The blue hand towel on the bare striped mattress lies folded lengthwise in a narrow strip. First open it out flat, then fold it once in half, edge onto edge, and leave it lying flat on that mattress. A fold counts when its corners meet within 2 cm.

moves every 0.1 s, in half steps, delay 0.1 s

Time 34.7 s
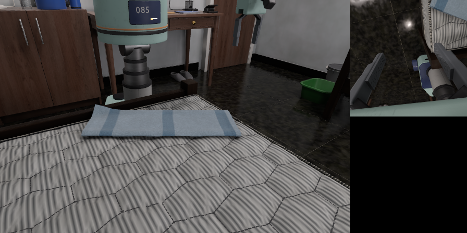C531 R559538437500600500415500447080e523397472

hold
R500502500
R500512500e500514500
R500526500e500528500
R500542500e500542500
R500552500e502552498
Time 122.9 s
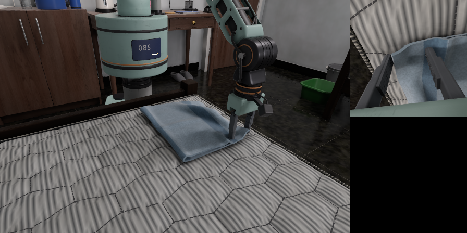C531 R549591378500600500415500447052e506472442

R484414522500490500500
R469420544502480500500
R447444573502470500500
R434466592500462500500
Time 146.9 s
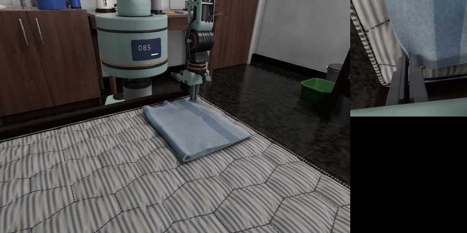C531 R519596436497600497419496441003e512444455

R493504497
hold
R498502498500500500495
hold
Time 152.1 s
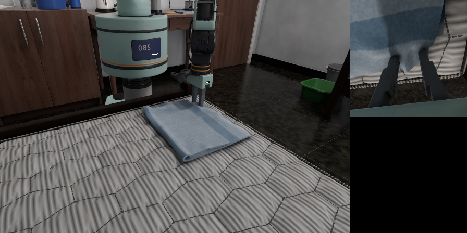C531 R523595429500600500444500583023e518446459

R503512495500498500490
R503512495500498500491
R503510495500500500494
hold
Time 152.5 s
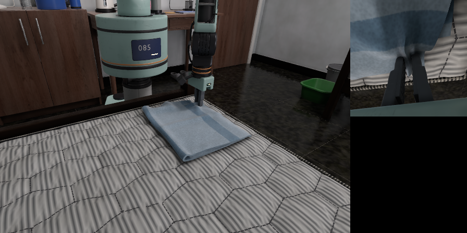C531 R524597428500600499444500583006e518447459

hold
R500508500
hold
hold
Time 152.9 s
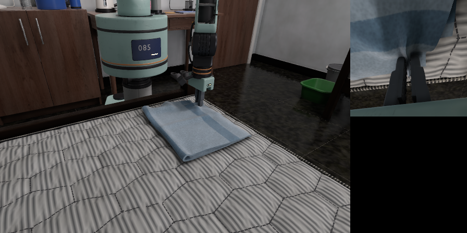C531 R524597428500600499444500583006e518447459

hold
R500502500
R500496500
R500486500
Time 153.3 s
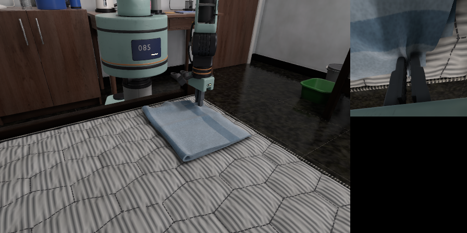C531 R524597428500600499444500583006e518447459

R500476500
R502478500500500500490
R500488500
hold
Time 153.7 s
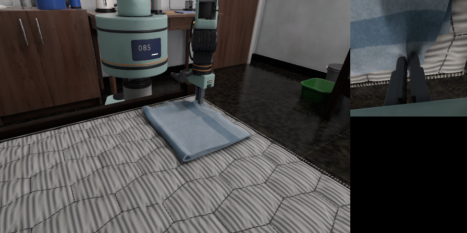C531 R524593428500600500444500583005e519444460

hold
hold
hold
hold
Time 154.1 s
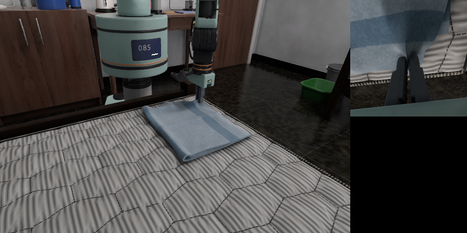C531 R524593428500600500444500583004e519444460

R493500497495500507500
R489498494489500517500
R484498491484500522500
R483498489485500524500
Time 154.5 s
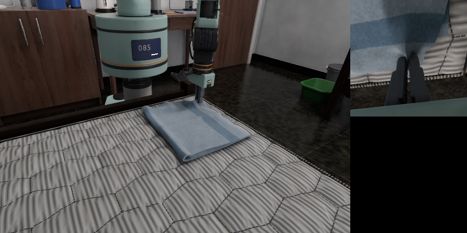C531 R522593427494600496444500583004e526446467

R479498488485500524500
R479496488485500524500
R474498485486500520500
R467500483489500517500
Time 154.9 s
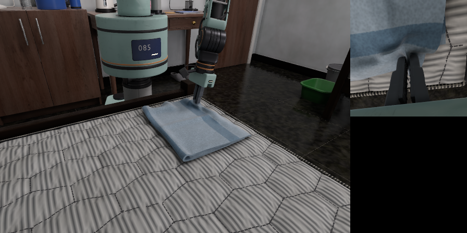C531 R519593425481598488444499583004e535451477

R465502481490500512500
R467502483492500512500
R479500488
hold
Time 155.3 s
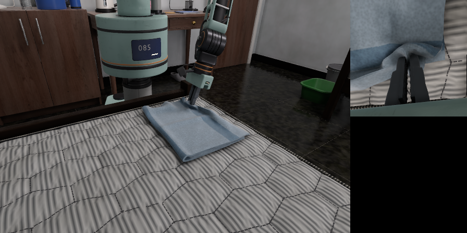C531 R513593422472594482444499583004e540457483

hold
hold
R498500500
hold
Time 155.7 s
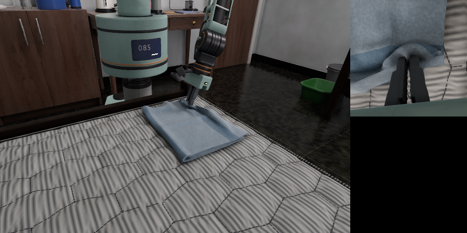C531 R512593422471594481444499583004e540457483

R503504503506500490500
R507506505514500479500
R510506506520500469500
R510506506521500467500
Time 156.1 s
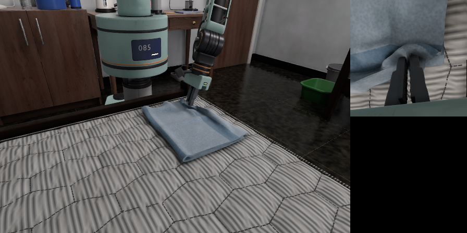C531 R513594422478597486444499583004e531451472

R510510506521502467500
R507512505518504469510
R505510503512504479500
hold
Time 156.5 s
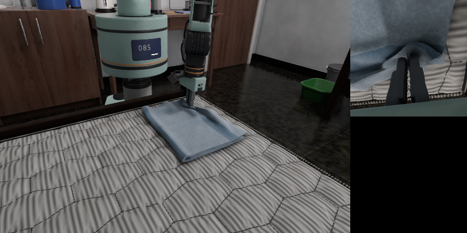C531 R514596423497600498445500583005e513446454

R500506502503500497500
R499506504502500500511
R497504507
R496504509500500500513
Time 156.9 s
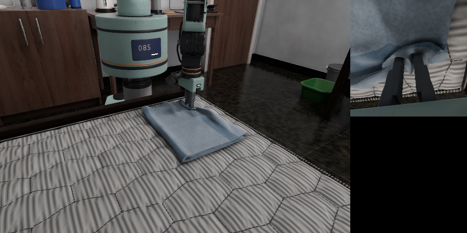C531 R514595423500600499445501584018e511445453

R494504510
R494504510502500500513
R492504512
R492504512502500500514
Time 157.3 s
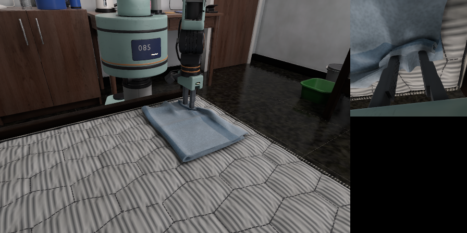C531 R514594424500600499445501584031e510444453

R492502512
R492504512
R492502512
R493502514500500502500
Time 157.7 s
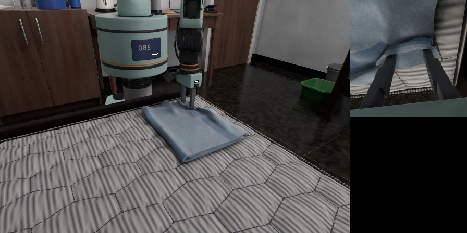C531 R513593426501600499445501584043e508442452

R499502515500504502500
R507504515500510502500
R515504513502514502500
R518504515502516500500
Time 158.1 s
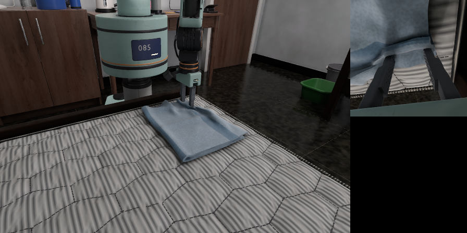C531 R513593428500600499448501586045e510442454

R515502511502512500500
hold
hold
hold
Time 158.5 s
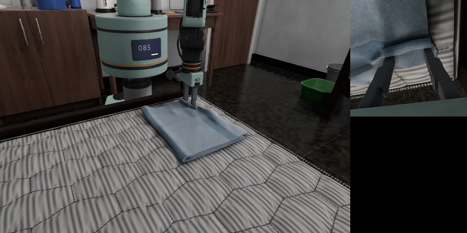C531 R515593429500600499454500589045e512442455

hold
R504498501493486497500
R506492501486474493500
R507488503483464487500
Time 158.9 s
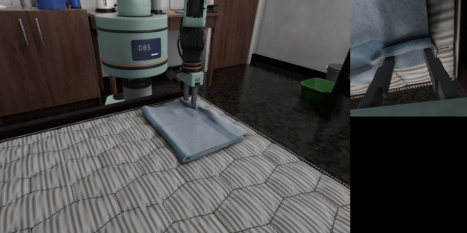C531 R515593429501600497450503587045e509440454

R507490503482462485494
R507494503482462485500
R507494505484462485489
R506496507489460488500
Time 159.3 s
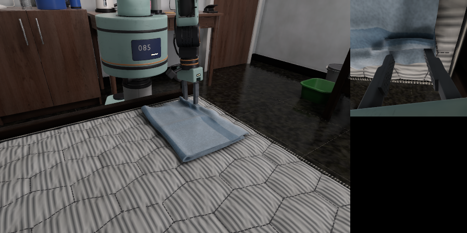C531 R517591429511599488432517572040e491439443

R504500507494458491495
R502504510497456495500
R500506508500456498495
R498504509500456500500
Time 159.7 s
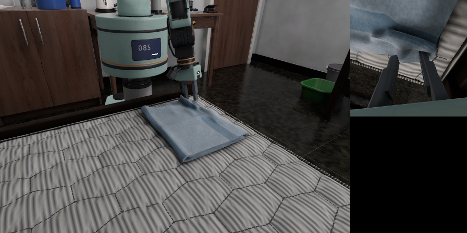C531 R517591431519597488417523550026e483441439

R498504509500456500495
R496506509500456500500
R495506507500456500494
R495506507501458504500
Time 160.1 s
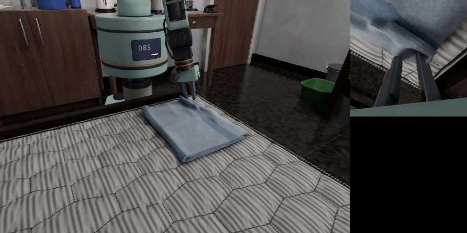C531 R517592432522597493407523528020e481442438

R493506506502458508496
R493506506501460512500
R493508504500460518500
R490508502498462521500
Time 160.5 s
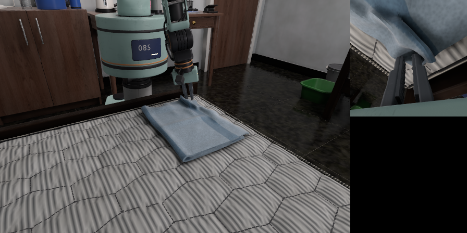C531 R516594433518598499402518500010e487442440

R490506502497462523500
R488504503497462521497
R492504500495462522500
R493502497495462522500
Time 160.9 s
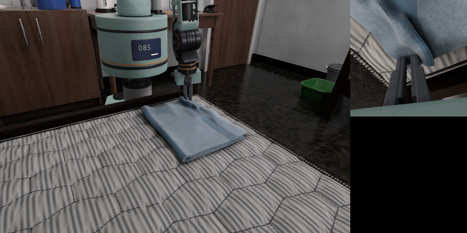C531 R514595434506600501403506478004e498442446

R494500499493462522500
R494496499490464521500
R493496497488466521500
R493498495484478528500
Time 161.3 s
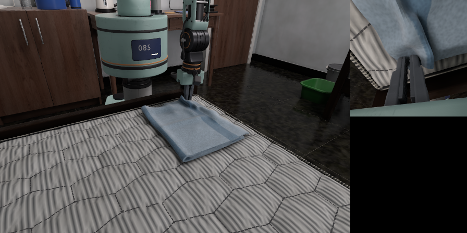C531 R513595433492600495412490453004e515443458

R492500493480488531500
R497502495485496524500
R497504497492500512500
hold
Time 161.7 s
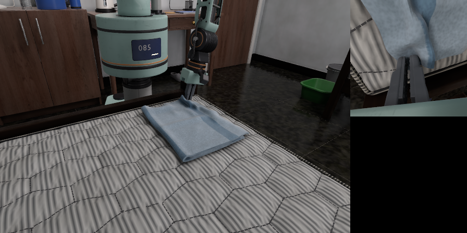C531 R512595432477596485419472448004e530448472

hold
hold
R498502500500500500508
R498502498500500500516
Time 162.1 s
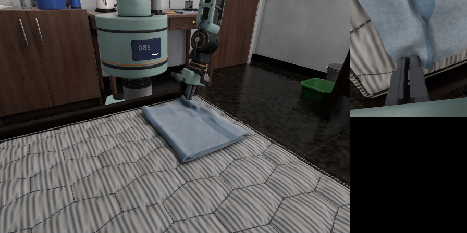C531 R512595432476596485419471449004e530448472

R496502499502500498500
R495498497503500493523
R493498497508500488500
R493496497509500486525
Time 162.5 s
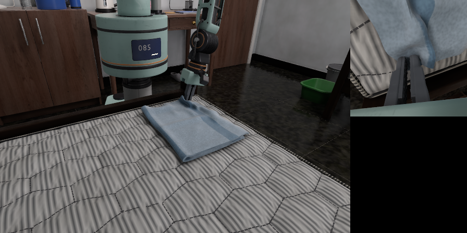C531 R511595432478596485418474449016e526446468

R498504498511500485500
R498506500510500488513
R496502499508500490500
R498504498505500493513
